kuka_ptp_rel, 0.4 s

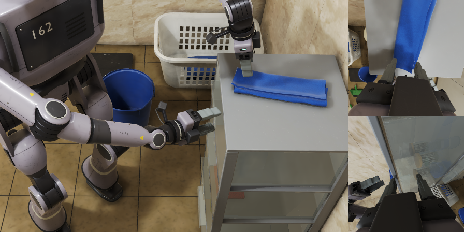R joints 65 -14 -113 41 44 21 126, 495 248 185, 25 94 -21, -5 -21 -98, 56. L joints 66 62 -58 99 -113 97 -111, 484 403 297, 20 16 -97, 62 -79 -1, 50. Torso joints 378. Camera 1005 -476 1258, -43 47 -77, 71 70 3

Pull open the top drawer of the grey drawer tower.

R: PTP_REL {A1 -0.16, A2 -0.06, A3 0.31, A4 0.22, A5 0.04, A6 -0.34, A7 -0.37}
R: GRIP(16.0)
